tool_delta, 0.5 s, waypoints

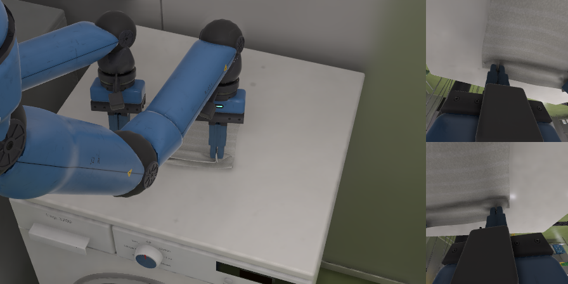R 14 931 840, -3 96 -28, 100 0 -9, 3. L -174 931 866, -2 96 -27, 100 0 -9, 6. Camera 1820, 0 73 68, 100 -1 0

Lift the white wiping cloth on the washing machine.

R513500499500493500502 L512500499500500500499
